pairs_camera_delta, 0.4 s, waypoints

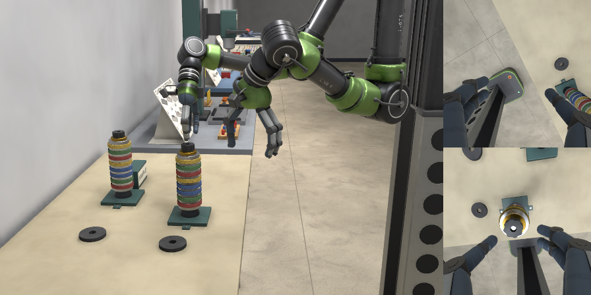R -95 -46 1381, 1 96 28, 13 -28 95, 63, tips 0 -41 145, 12 40 146, -12 40 146. L 66 -5 1043, 1 95 30, -79 -18 59, 90, tips 0 54 145, 12 -53 146, -12 -53 147. Base. Camera 631, -1 -96 -29

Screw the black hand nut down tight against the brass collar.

R: position x=+65 y=-44 z=+59 rotation rx=+0.1 ry=+0.1 rz=-0.2 grip=+8 thumb thumb_x=+0 thumb_y=-4 thumb_z=+0 index index_x=+0 index_y=+3 index_z=+0 middle middle_x=+0 middle_y=+4 middle_z=+0 | L: position x=+1 y=+0 z=+0 grip=-1 thumb thumb_x=+0 thumb_y=+0 thumb_z=+0 index index_x=+0 index_y=+0 index_z=+0 middle middle_x=+0 middle_y=+0 middle_z=+0 | base forward=+0 left=+0 turn_left=+0.0
